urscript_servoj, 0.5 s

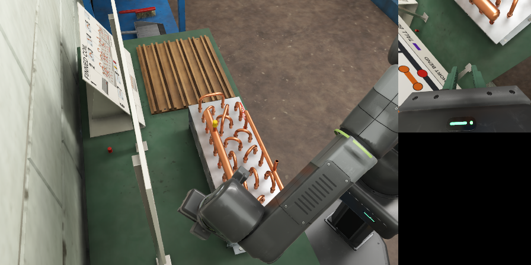R joints 0 41 82 -28 61 -12, 594 -149 233, -2 -41 -91, -45 82 -36, 30. Torso joints 525. Base. Camera 781 104 926, -37 -50 -78, -81 59 1
servoj([0.0017, 0.7201, 1.4347, -0.4845, 1.0563, -0.2088])
rq_move(187)
set_torso([0.525])
set_base([0.000, 0.000, 0.0000])

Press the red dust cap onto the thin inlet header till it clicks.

servoj([0.0770, 0.9351, 1.4410, -0.7133, 1.0633, -0.0386])
set_base([0.000, 0.000, 0.0001])
